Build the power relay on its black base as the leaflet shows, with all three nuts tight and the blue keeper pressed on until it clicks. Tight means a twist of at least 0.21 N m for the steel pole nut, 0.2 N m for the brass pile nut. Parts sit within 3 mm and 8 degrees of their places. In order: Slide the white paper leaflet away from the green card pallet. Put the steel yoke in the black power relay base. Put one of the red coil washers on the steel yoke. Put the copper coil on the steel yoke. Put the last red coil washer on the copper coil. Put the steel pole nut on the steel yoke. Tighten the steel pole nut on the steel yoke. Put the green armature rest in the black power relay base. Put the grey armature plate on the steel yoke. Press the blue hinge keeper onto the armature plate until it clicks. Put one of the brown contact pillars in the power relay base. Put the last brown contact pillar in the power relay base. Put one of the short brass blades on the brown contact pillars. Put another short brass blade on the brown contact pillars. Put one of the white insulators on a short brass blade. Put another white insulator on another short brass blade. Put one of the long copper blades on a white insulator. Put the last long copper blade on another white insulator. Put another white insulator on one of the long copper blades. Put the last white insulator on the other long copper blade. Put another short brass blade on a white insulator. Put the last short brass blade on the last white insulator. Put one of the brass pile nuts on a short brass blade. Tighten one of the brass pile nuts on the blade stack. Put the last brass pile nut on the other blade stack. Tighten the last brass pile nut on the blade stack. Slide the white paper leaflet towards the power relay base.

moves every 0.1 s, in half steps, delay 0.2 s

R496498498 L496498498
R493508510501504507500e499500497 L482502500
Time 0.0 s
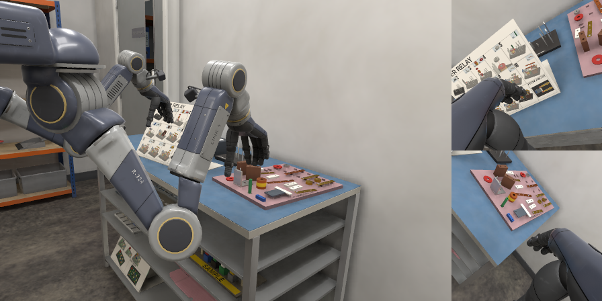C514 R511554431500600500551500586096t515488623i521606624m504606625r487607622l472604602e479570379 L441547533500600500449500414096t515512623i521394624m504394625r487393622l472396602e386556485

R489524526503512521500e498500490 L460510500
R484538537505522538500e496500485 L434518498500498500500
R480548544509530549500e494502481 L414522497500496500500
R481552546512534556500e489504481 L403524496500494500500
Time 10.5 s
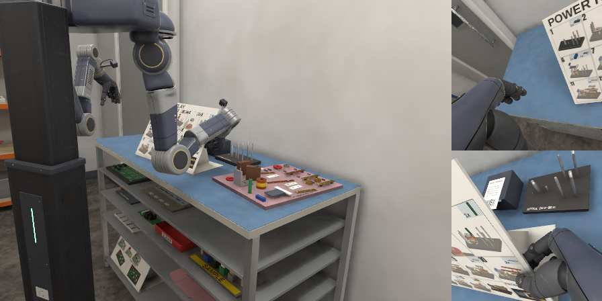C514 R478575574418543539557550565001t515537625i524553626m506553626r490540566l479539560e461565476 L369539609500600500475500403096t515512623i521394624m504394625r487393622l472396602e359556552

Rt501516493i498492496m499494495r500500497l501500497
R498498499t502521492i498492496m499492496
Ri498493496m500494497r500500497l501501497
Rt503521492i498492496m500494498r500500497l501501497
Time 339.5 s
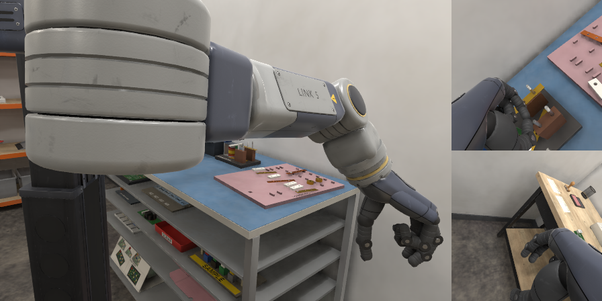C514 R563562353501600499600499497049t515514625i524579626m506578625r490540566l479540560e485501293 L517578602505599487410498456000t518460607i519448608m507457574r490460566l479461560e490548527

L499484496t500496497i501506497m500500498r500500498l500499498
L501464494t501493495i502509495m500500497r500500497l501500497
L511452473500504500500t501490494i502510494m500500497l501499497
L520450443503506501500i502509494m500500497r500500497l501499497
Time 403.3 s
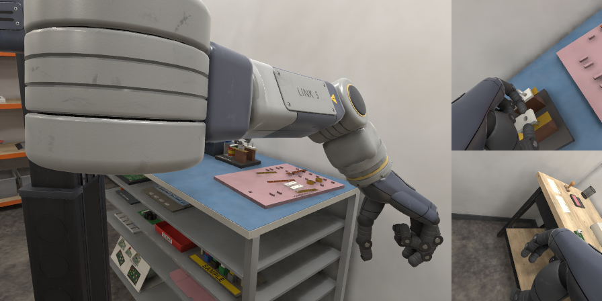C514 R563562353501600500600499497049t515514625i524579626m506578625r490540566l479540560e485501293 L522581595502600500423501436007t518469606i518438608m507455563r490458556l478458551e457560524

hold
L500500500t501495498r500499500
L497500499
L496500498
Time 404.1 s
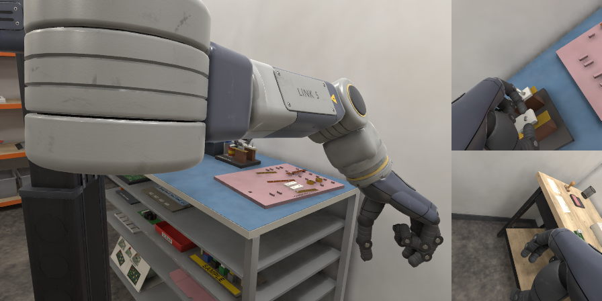C514 R563562353501600500600499497049t515514625i524579626m506578625r490540566l479540560e485501293 L522582596502600500423501436007t518469606i518438607m507455563r490457556l478458551e457561524

L499504498
L497508499
L497508499
L497510499
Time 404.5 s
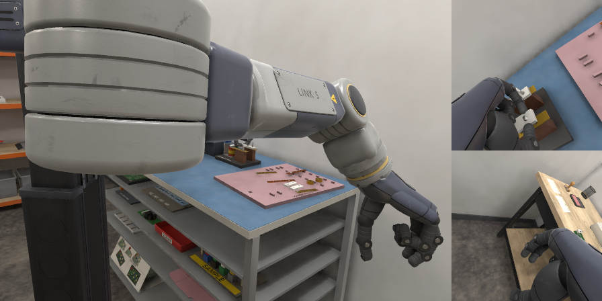C514 R563562353501600500600499497049t515514625i524579626m506578625r490540566l479540560e485501293 L522583596502600500423501436007t518469606i518438607m507455563r490457556l478458551e457561523

L497508499
L496508498
L498508497
L499508498
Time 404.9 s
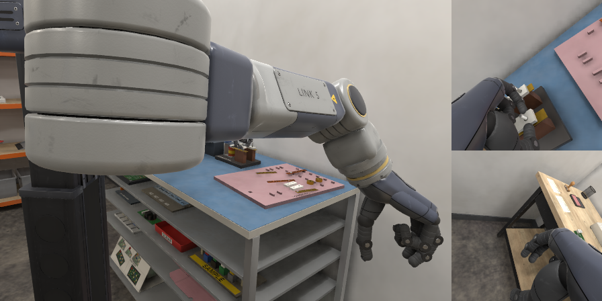C514 R563562353501600500600499497049t515514625i524579626m506578625r490540566l479540560e485501293 L522586596502600500423501436007t518469606i518438608m507455563r490457556l478458551e457562522

L499506498
hold
hold
L497496499t500496498i500505498
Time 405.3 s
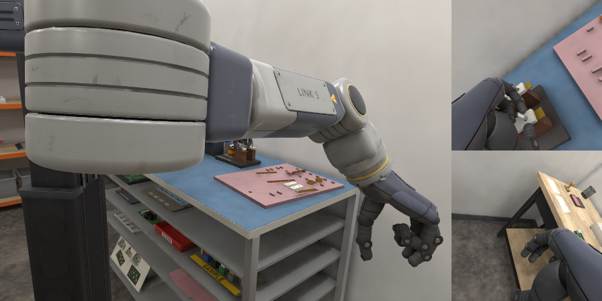C514 R563562353501600499600499497049t515514625i524579626m506578625r490540566l479540560e485501293 L522587595501600500423501436007t518469606i518438608m507455563r490457556l478458551e458563522

L497494499t500499499i500502499
Lt500501500i500499500
Lt500503500i500498500
Lt500504501i500497500
Lt500503500i500497500
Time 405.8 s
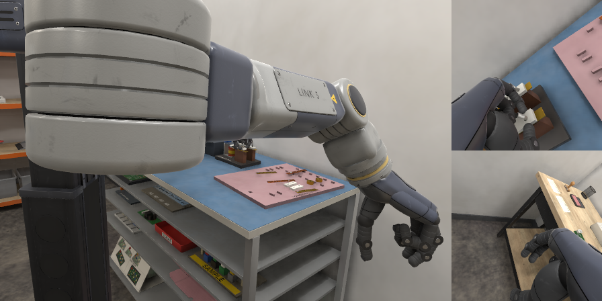C514 R563562353501600500600499497049t515514625i524579626m506578625r490540566l479540560e485501293 L522586596501600500423501436008t518469606i518437608m507455563r490457556l478458551e458562522

Lm500500501r500500501l500500501
L499496498m500501505r500501502l500501504
L498478497t499501500i499499500m500502507r500502506l501503504
L499458496500498500500m500501508r500501504l500501504
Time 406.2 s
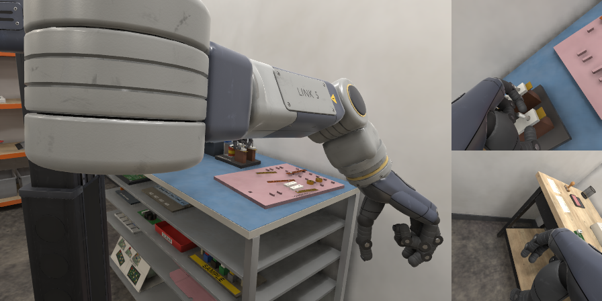C514 R563562353501600499600499497049t515514625i524579626m506578625r490540566l479540560e485501293 L522586596502600500423501436013t518473606i518434608m507455564r490457557l478458551e458562522

L509440492499488498500m500500506l500500502
L522436483497476499500r500502503l500500502
L549458465496462498500m499500502r500502504e524494508
L575490450495448496500l501500502
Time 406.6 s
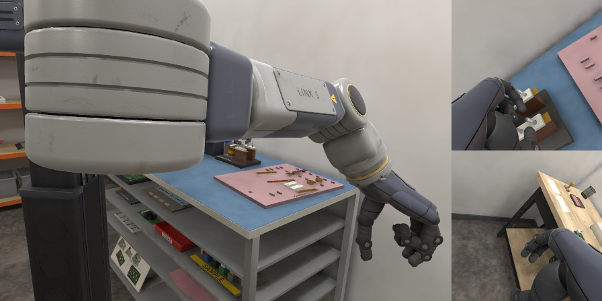C514 R563562353501600499600499497049t515514625i524579626m506578625r490540566l479540560e485501293 L525575594502600499429501429014t517474606i517433608m507457573r490459562l478460556e459560525

L582510447495440496500r500500502
L579516449495440496500m500500501r500499501l500500502
L576520451496440493500r500499501
L571522452497438492500
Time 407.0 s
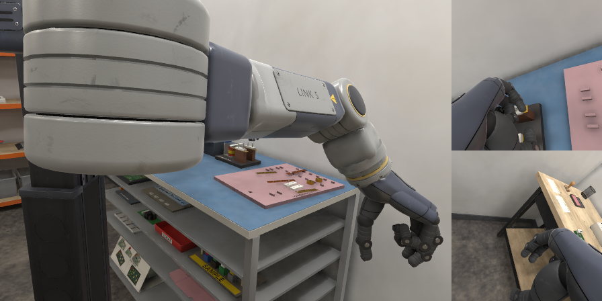C514 R563562353501600499600499497049t515514625i524579626m506578625r490540566l479540560e485501293 L540575584505600497460500408014t517474606i517433608m506457574r490461565l479460558e471561523

L570520453497438492500l501500501e574488489
L573520454498438494500e580478490
L575522454500440493500
L573526454500442493500
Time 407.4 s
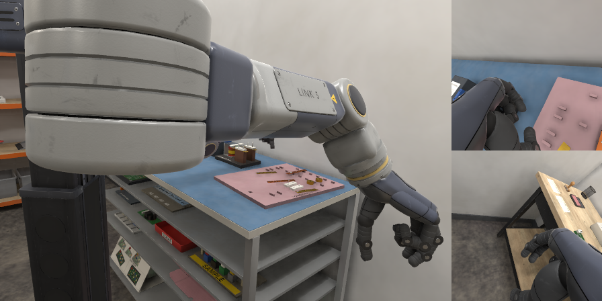C514 R563562353501600499600499497049t515514625i524579626m506578625r490540566l479540560e485501293 L559580572512599499512498401014t517474606i517433608m506457574r490460566l479460559e487559520

L565530457501448494500l500501500
L552532463501460494500
L534530475501472494500
L515528487501482497500
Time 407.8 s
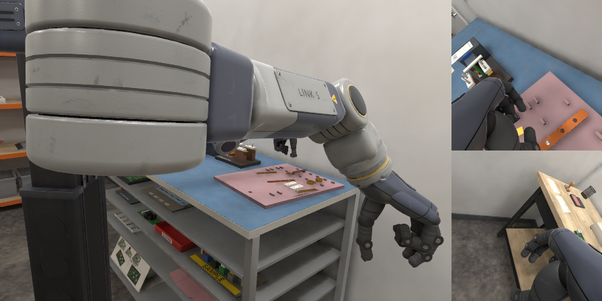C514 R563562353501600500600499497049t515514625i524579626m506578625r490540566l479540560e485501293 L574587563515599505548497412014t517474606i517433608m506457574r490460566l479461559e505554513

L505516497
hold
L497498499
hold
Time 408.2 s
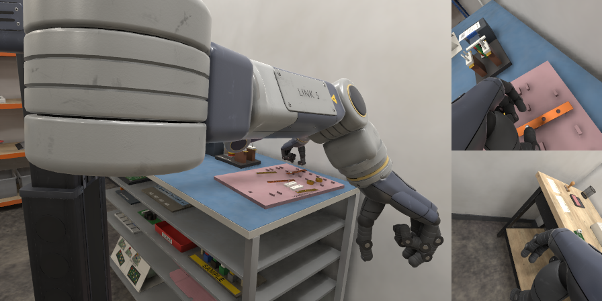C514 R563562353501600500600499497049t515514625i524579626m506578625r490540566l479540560e485501293 L576591561516598507555497417014t517474606i517433608m506457574r490460566l479461559e508552511

L498502501
L503514508
L508526512501500502500
L508534512
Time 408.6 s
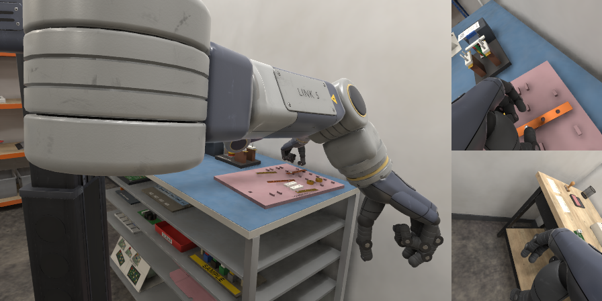C514 R563562352501600500600499497049t515514625i524579626m506578625r490540566l479540560e485501293 L576593562516598507555497416014t517474606i517433608m506457574r490460566l479461559e509552511

L507538510
L503534505
L500524500
L496512498
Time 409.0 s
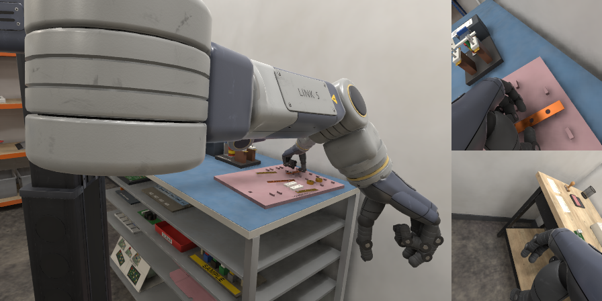C514 R563562353501600500600499497049t515514625i524579626m506578625r490540566l479540560e485501293 L578601564515599507555498416014t517474606i517433608m506457574r490460566l479461559e512550509

hold
hold
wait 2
L498496501500498500500t500496500i500504500
L498494501t500495500i500505500
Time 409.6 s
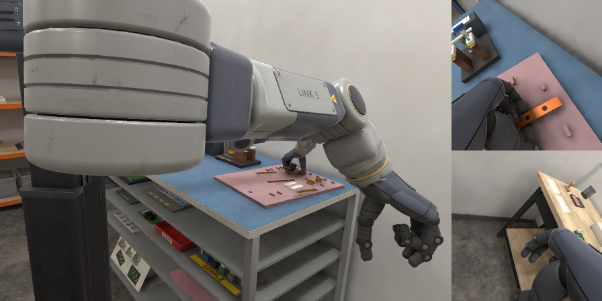C514 R563562353501600500600499497049t515514625i524579626m506578625r490540566l479540560e485501293 L578603564515599507555498416014t517474606i517433608m506457574r490460566l479461559e512551509

L498496501
Li501505500
Li500505500
Lt500499500i500505500
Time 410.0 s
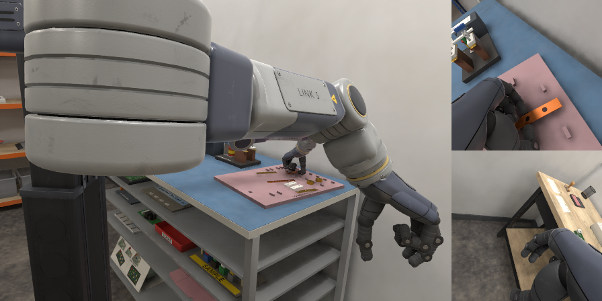C514 R563562353501600500600499497049t515514625i524579626m506578625r490540566l479540560e485501293 L578602565515599507556498417007t517469606i518437608m506457574r490460566l479461559e512550509

Lt500498500i500506500
Lt500500499i500502498
Lt501496498i501505497m500500498r500500498l500499499
Lt501492496i501507495m500500497r500500497l501500497
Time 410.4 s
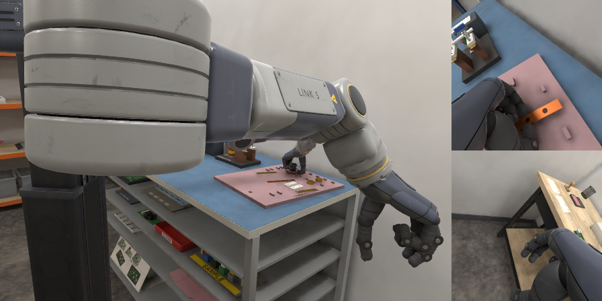C514 R563562353501600500600499497049t515514625i524579626m506578625r490540566l479540560e485501293 L578602565515599507556498417004t517468607i518441609m506457574r490460566l479461559e512550509

Lt501491496i501508496m500500497
Lt501491496i502508497m500500497r500500497l501500497
L497496499t501491495m500500497r500500497
L497480499500504500500t501490495i501507498m500500497l500500498
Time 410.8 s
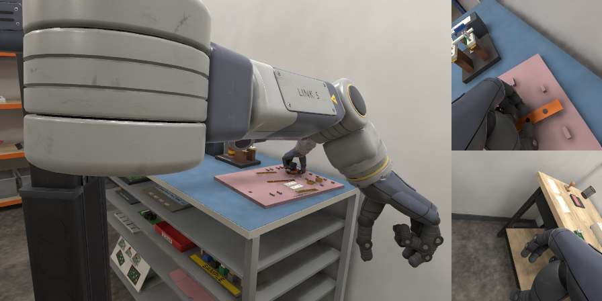C514 R563562352501600500600499497049t515514625i524579626m506578625r490540566l479540560e485501293 L579602565515599507556498417002t518467606i519443606m506457571r490460563l479461557e512550509

L496456501500508500500t501490494m500500497r500500497l500500498
L493430504500520500500
L488412508502532499500i501506498m500500497r500499497l500499498e463506532
L478408517502540499500
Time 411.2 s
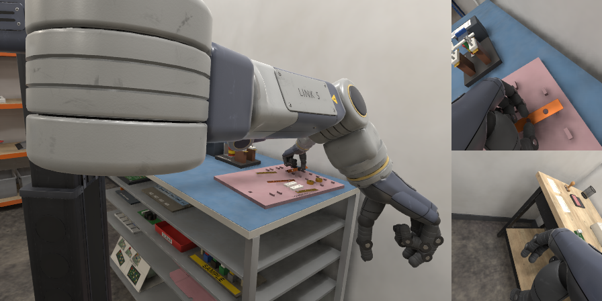C514 R563562353500600500600500497049t515514625i524579626m506578625r490540566l479540560e485501293 L578595565515599507551498414002t518468608i519444606m506457568r491460560l479461554e509551511

L467414530499544498500m500500497l500499498
L455428540499548498500t501490493m500499498r499499498
L446446548499552498500
L439468556499554498500
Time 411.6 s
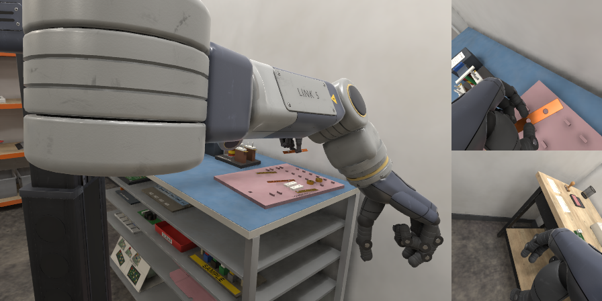C514 R563562352501600500600499497049t515514625i524579626m506578625r490540566l479540560e485501293 L573576570518598502522498403002t518467608i519444606m506457565r491459558l479460552e497553520

L432484560501554497500i501505499m500499499r500498499l500499499e426510526
L431494563501554497500
L431496563499554498500
L430498564499552498500
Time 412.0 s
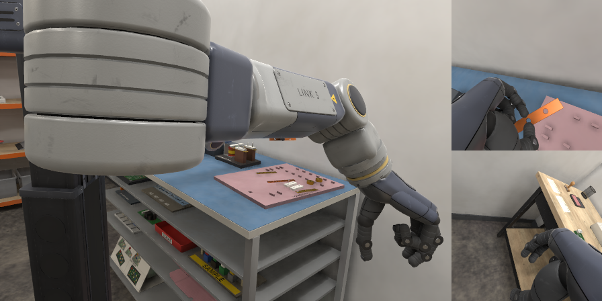C514 R563562353501600500600499497049t515514625i524579626m506578625r490540566l479540560e485501293 L559570582518598494481497402003t518467608i519444607m506455563r490458556l478459551e482555526

L425498565501550497500
L426502562502548499500
L429506560500546500500
L434512556499540498500
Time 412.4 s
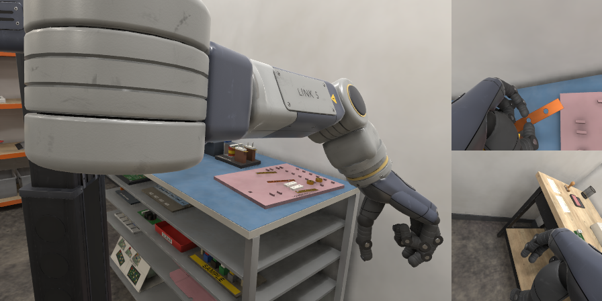C514 R563562353501600500600499497049t515514625i524579626m506578625r490540566l479540560e485501293 L544570597515598486445497417003t518467607i519443608m506455563r490457556l478459551e472551531

L442516551501532497500
L460522534502518499500
L477524516
L489516505501502502500
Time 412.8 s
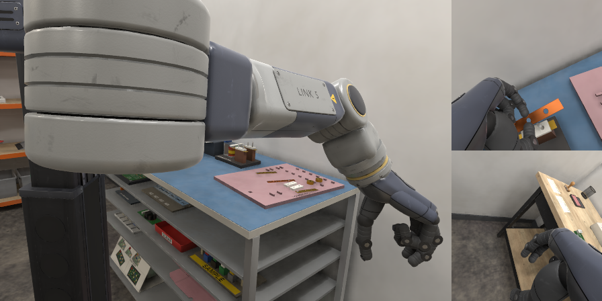C514 R563562353501600499600499497049t515514625i524579626m506578625r490540566l479540560e485501293 L531574609512598482424497435003t518467607i519443608m506455563r490457556l478459551e471542536

hold
Lt501490492
hold
hold
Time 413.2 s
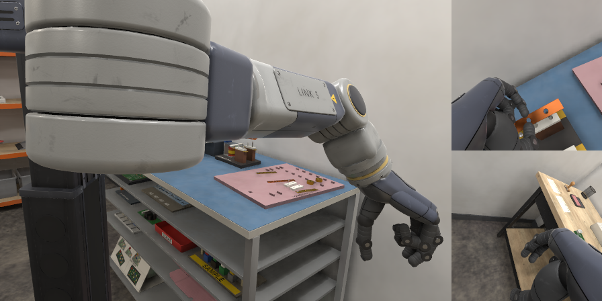C514 R563562353501600499600499497049t515514625i524579626m506578625r490540566l479540560e485501293 L529577610511598482423497436003t518467607i519443608m506455563r490457556l478459551e471542536

L499498498498498508500
L500498500497496517500
L500498500496498522500
L498500501496498522500
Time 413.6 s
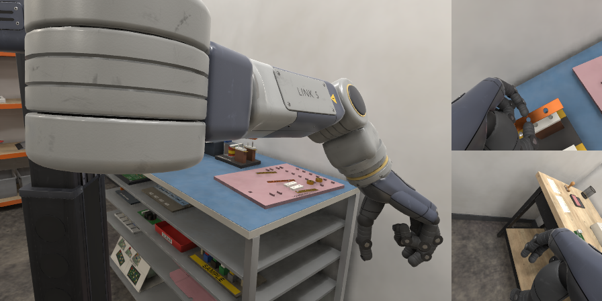C514 R563562353501600499600499497049t515514625i524579626m506578625r490540566l479540560e485501293 L529577611507598481424493435003t518466607i519442608m506455563r490457556l478459551e473539537

L498500501495496521500
L500502500496496519500
L499502498498498511500
L497502499
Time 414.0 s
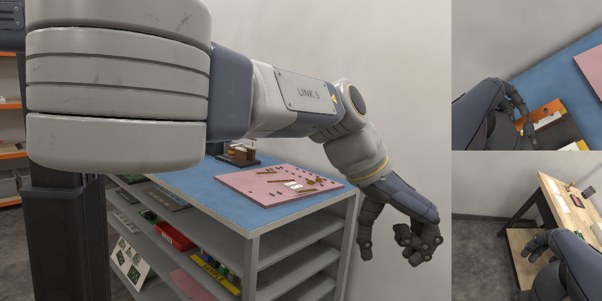C514 R563562353501600499600499497049t515514625i524579626m506578625r490540566l479540560e485501293 L529578611491597477428478434003t518466607i519442608m506455563r490457556l478459551e479530539

hold
hold
L498498497
hold
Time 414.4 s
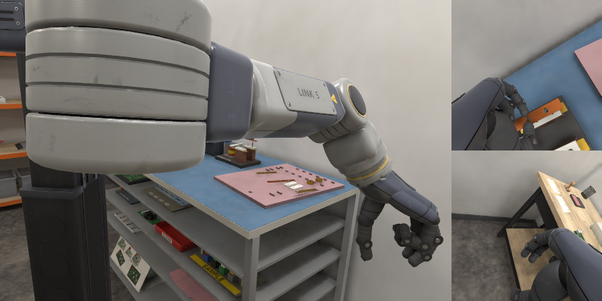C514 R563562353501600499600499497049t515514625i524579626m506578625r490540566l479540560e485501293 L528578611489597477429476434003t518466607i519442608m506455563r490457556l478459551e480529539

hold
hold
L499500498497500502500
L498504497495500503500
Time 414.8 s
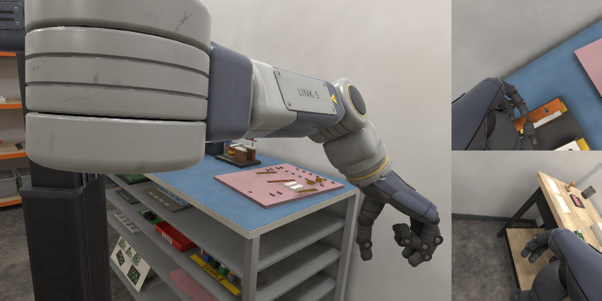C514 R563562353501600499600499497049t515514625i524579626m506578625r490540566l479540560e485501293 L528578611489597477429476434003t518466607i519442608m506455563r490457556l478459551e480529539

L499502496497502502500
L498502497
L499500498
L498502497
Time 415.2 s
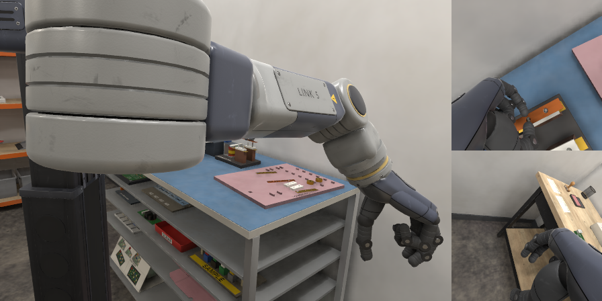C514 R563562353501600499600499497049t515514625i524579626m506578625r490540566l479540560e485501293 L529580611487596474429472435003t518466607i519442608m506455563r490457556l478459551e483525539

L498502497
L498502497
hold
hold
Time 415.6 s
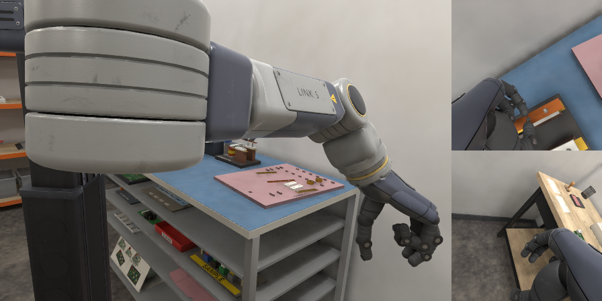C514 R563562353501600499600499497049t515514625i524579626m506578625r490540566l479540560e485501293 L529581611487596474429472435003t518466607i519442608m506455563r490457556l478459551e483526539

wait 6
L499500498
L497500499501498502500
L496500498
L496502498
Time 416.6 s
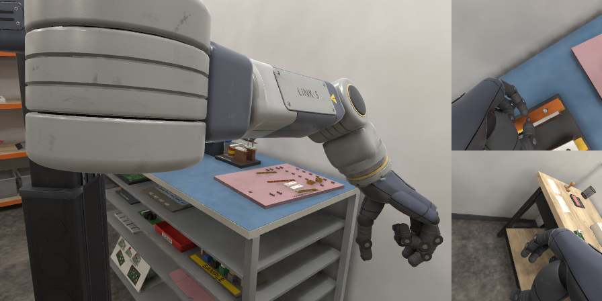C514 R563562353501600499600499497049t515514625i524579626m506578625r490540566l479540560e485501293 L529581611486596474430472435003t518466607i519442608m506455563r490457556l478459551e483526539

L496504498502500499500
L499504498
L498506497
L501504497
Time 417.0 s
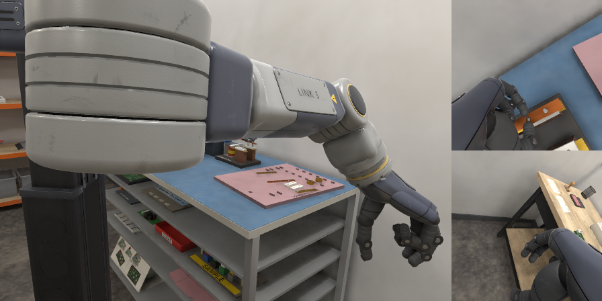C514 R563562353501600499600499497049t515514625i524579626m506578625r490540566l479540560e485501293 L528582611486596475430473434003t518466607i519442608m506455563r490457556l478459551e482527538

L498506497
L499504498
L497506499
L499504498
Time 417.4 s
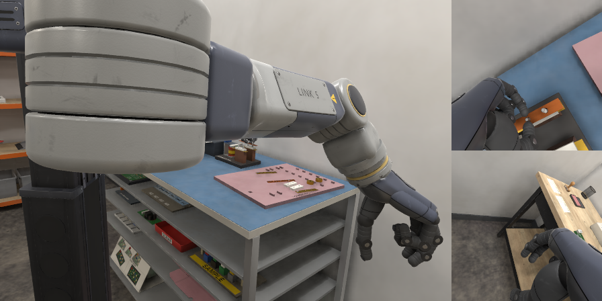C514 R563562353501600499600499497049t515514625i524579626m506578625r490540566l479540560e485501293 L529584611486596475430473434003t518466607i519442608m506455563r490457556l478459551e483528538

L498504497
hold
hold
hold
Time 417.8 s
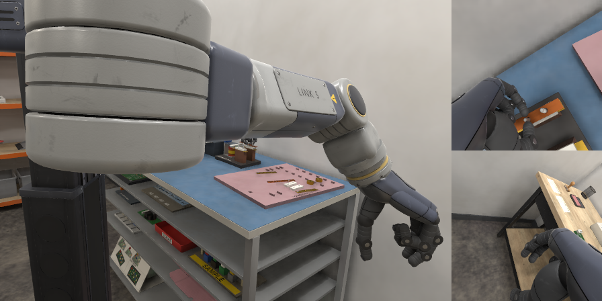C514 R563562353501600499600499497049t515514625i524579626m506578625r490540566l479540560e485501293 L529585611486596475430473434003t518466607i519442608m506455563r490457556l478459551e483528538

hold
L496502498
hold
hold
L496500498t501492496i500505499
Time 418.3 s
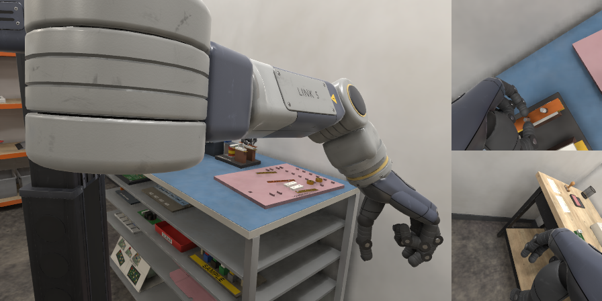C514 R563562353501600499600499497049t515514625i524579626m506578625r490540566l479540560e485501293 L529585611487596475430473434003t518466607i519442608m506455563r490457556l478459551e483528538

Lt500497499i500502500
L497498499t500501500i500499500
Lt500502500i500498500
Lt500503499i500496500
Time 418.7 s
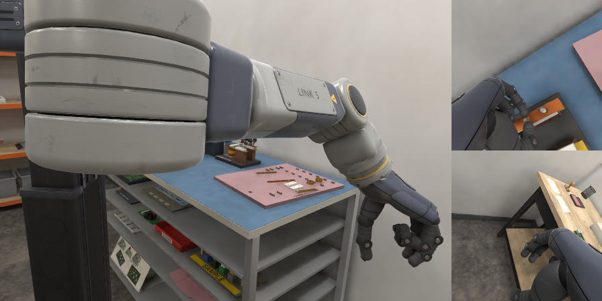C514 R563562353501600500600499497049t515514625i524579626m506578625r490540566l479540560e485501293 L529585611487596475430473434003t518467607i519443608m506455563r490457556l478459551e483527538

Lt500505500i500495500
Li499492500m500501505r500502504l500501503
L498498497i498492500m500500506
L498494497t499500499i498496500m500500506r500502507l501502506
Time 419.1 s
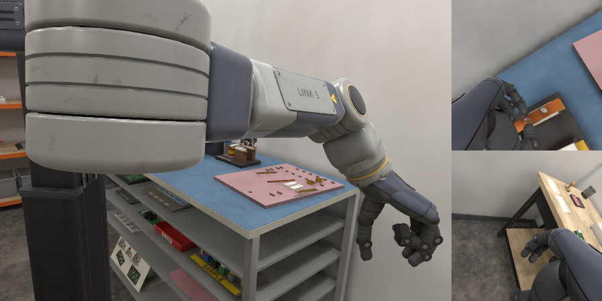C514 R563562353501600499600499497049t515514625i524579626m506578625r490540566l479540560e485501293 L528585611486596475430473434009t518471607i519438607m506455563r490457556l478459551e483527538

L496474498i499500500m500500506r500500504l501501503
L500454493500504500500i500502500m500501505r500500504
L513446469503524498500m500501504r500500502l500500502
L524450443505548497500r500500502
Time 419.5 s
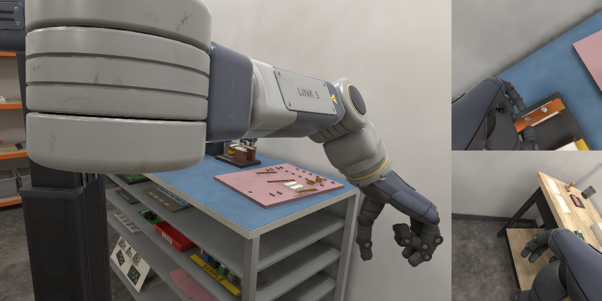C514 R563562353501600499600499497049t515514625i524579626m506578625r490540566l479540560e485501293 L528582611486596475429473434013t517472606i517433607m506456571r490459562l479461556e482527539

L532472426504562495500m500500501r500500502e483538492
L537492419503566493500l500500502
L535506419503568493500r500501501
L532510423503568493500r500501501
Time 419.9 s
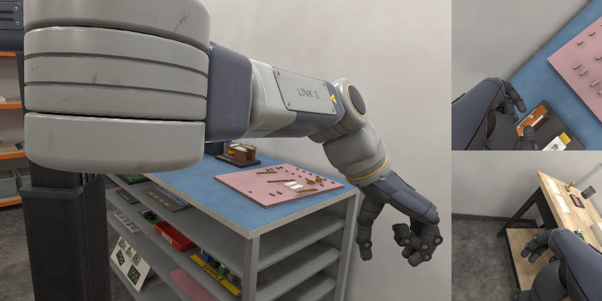C514 R563562353501600499600499497049t515514625i524579626m506578625r490540566l479540560e485501293 L534574599481597485410477464011t517472606i517434607m506457574r490459565l478461558e478537537

L530514427502568492500
L530514429501568490500
L530514429499568491500
L530514429497568492500
